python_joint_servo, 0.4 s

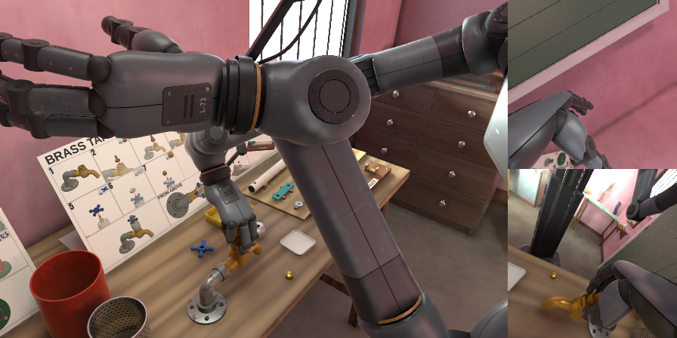R joints 56 31 -59 66 101 -85 -97, 548 -81 119, 0 1 -100, -69 72 0, 23, tips 16 27 123, 25 67 124, 6 67 125, -13 40 61. L joints 26 13 -8 123 -33 -60 128, 620 245 625, 93 -33 17, -33 -94 -2, 96, tips 17 13 122, 29 -106 123, 6 -107 125, -18 -107 121. Torso joints 784. Base. Camera 408 544 721, 14 -82 -55, -98 -18 0
right.servo_j([0.974, 0.542, -1.023, 1.157, 1.767, -1.491, -1.689])
right.gripper.move(0.023)
right.move_thumb(0.016, 0.027, 0.123)
right.move_index(0.025, 0.067, 0.124)
right.move_middle(0.006, 0.067, 0.125)
right.move_ring(-0.013, 0.040, 0.061)
left.servo_j([0.447, 0.232, -0.137, 2.143, -0.580, -1.046, 2.233])
left.gripper.move(0.096)
left.move_thumb(0.017, 0.013, 0.122)
left.move_index(0.029, -0.106, 0.123)
left.move_middle(0.006, -0.107, 0.125)
left.move_ring(-0.018, -0.107, 0.121)
torso.move(0.784)
base.move(0.000, 0.000, 0.000)

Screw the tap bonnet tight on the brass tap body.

right.servo_j([0.825, 0.706, -0.968, 1.447, 1.673, -1.175, -1.184])
right.gripper.move(0.008)
right.move_thumb(0.022, 0.067, 0.105)
right.move_index(0.023, 0.045, 0.116)
right.move_middle(0.006, 0.045, 0.114)
right.move_ring(-0.013, 0.041, 0.058)
left.servo_j([0.447, 0.232, -0.135, 2.141, -0.578, -1.044, 2.234])
